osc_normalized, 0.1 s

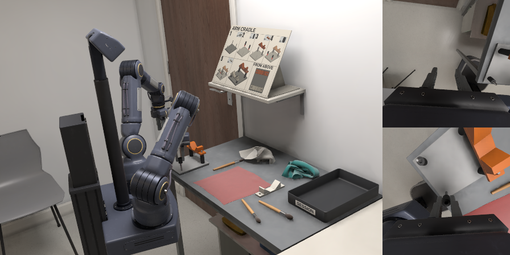R 279 238 75, 0 0 -100, 96 -26 0, 18. L 266 549 121, 0 -1 -100, 26 -96 0, 43. Base. Camera -103 -1548 913, 23 91 -35, 95 -28 -11

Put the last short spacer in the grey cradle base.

[0.000, -0.001, -0.003, 0.000, 0.000, 0.000, 0.81, 0.000, 0.000, 0.000, 0.000, 0.000, 0.000, 0.21, 0.000, 0.000, 0.000]
